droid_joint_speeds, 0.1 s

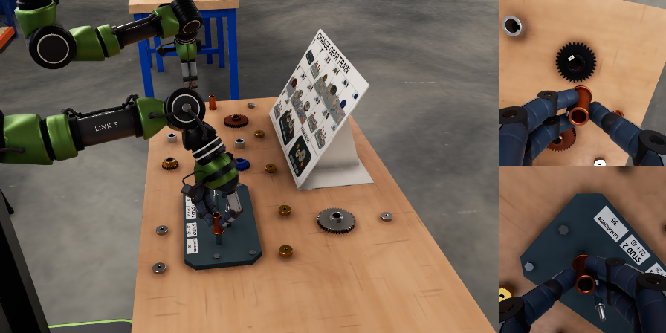R joints -15 -5 97 -30 -70 -121, 471 -163 82, -3 6 -100, -78 62 6, 7, tips 0 -13 144, 12 11 146, -12 11 146. L joints 22 -2 100 -38 -87 -108, 417 434 121, 0 0 -100, -11 99 0, 6, tips 0 12 145, 12 -13 146, -12 -10 146. Torso joints 845. Base. Camera 469 -949 698, 7 84 -53, 99 -10 -2

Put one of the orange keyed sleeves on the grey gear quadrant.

[-0.02, 0.01, -0.11, -0.03, 0.08, 0.07, 1.00, 0.000, 0.000, 0.000, 0.000, 0.000, 0.000, 0.000, 0.000, 0.000, 0.00, 0.00, 0.00, 0.00, 0.00, 0.00, 1.00, 0.000, 0.000, 0.000, 0.000, 0.000, 0.000, 0.000, 0.000, 0.000, 0.000, 0.000, 0.000, 0.00]
